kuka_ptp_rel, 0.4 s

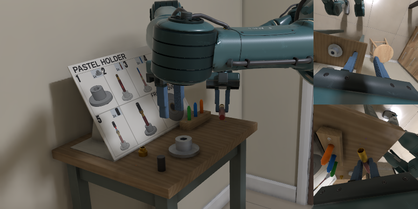R joints 78 63 -97 102 -68 63 100, 411 -223 60, -12 50 -86, -95 -31 -4, 19. L joints 98 55 -90 119 -83 94 -127, 391 209 202, 0 0 -100, 19 98 0, 48. Torso joints 385. Base. Camera 29 966 484, 44 -84 -31, -89 -45 -6

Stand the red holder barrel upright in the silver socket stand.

R: PTP_REL {A1 0.92, A2 0.47, A3 2.46, A4 1.57, A5 1.37, A6 1.62, A7 -7.92}
R: GRIP(11.5)
